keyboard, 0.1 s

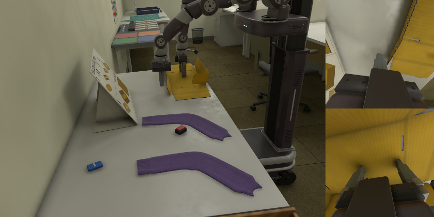R 83 541 1554, 0 100 0, -7 0 100, 92. L -46 492 1273, -6 100 0, 100 6 8, 0. Base. Camera 556, -4 45 89, 100 8 0

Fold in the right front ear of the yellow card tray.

L> f11
